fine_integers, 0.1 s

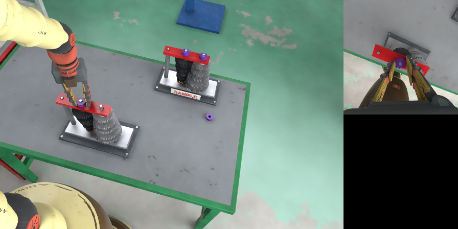R 466 93 232, -1 0 -100, 48 -88 0, 33. Base. Camera 31 -310 1007, 53 9 -85, 28 -96 7
46569,9328,23209,-30426,-7739,115,3348,0,0,0

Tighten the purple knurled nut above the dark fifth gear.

46568,9201,23235,-30515,-7561,178,4334,1,-5,1
